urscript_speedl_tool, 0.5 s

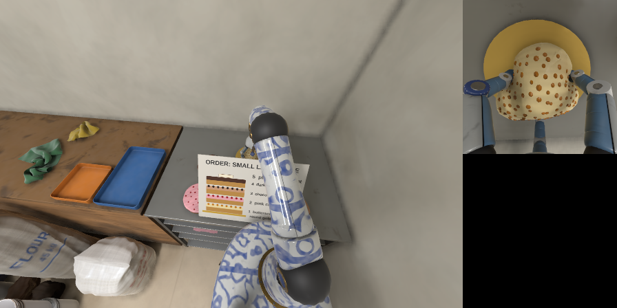R 118 717 579, 0 100 -1, -75 1 66, 80, tips 0 -50 147, 41 23 147, -41 23 147. Base. Camera 753, 0 77 63, 100 0 0

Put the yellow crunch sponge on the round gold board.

speedl(in_tool([0.002, 0.003, 0.014, 0.00, 0.00, 0.00]), a=5)
rq_move(9)
set_thumb([0.000, -0.062, 0.000])
set_index([0.060, 0.035, 0.000])
set_middle([-0.063, 0.035, -0.001])
set_base([0.000, 0.000, 0.000])
